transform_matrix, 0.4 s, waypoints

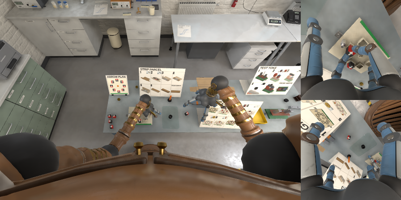R 461 -365 296, 0 0 -100, 0 100 0, 195, tips 0 -110 179, 109 0 179, 0 109 179, -109 0 179. L 487 32 59, 0 0 -100, -100 0 0, 18, tips 0 18 178, 124 0 174, 0 -20 179, -116 0 177. Base. Head 0 63. Camera 98 -3 1105, 45 0 -89, 0 -100 0
right matrix: -1.000 0.001 -0.002 0.461 0.001 1.000 0.002 -0.365 0.002 0.002 -1.000 0.296; gripper: 0.195; thumb: 0.000 -0.110 0.179; index: 0.109 0.000 0.179; middle: 0.000 0.109 0.179; ring: -0.109 0.000 0.179
left matrix: 0.003 -1.000 0.003 0.487 -1.000 -0.003 -0.001 0.032 0.001 -0.003 -1.000 0.059; gripper: 0.018; thumb: 0.000 0.018 0.178; index: 0.124 0.000 0.174; middle: 0.000 -0.020 0.179; ring: -0.116 0.000 0.177
base: 0.000 0.000 0.000
head: -0.001 1.100

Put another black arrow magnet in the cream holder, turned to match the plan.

right matrix: -1.000 0.001 -0.001 0.461 0.001 1.000 0.001 -0.365 0.001 0.001 -1.000 0.296
left matrix: 0.004 -1.000 -0.001 0.487 -1.000 -0.004 -0.001 0.034 0.001 0.001 -1.000 0.059; gripper: 0.003; thumb: 0.000 -0.008 0.161; index: 0.129 0.000 0.171; middle: 0.001 0.020 0.149; ring: -0.117 0.000 0.177
base: 0.000 0.000 -0.001
head: -0.010 1.100
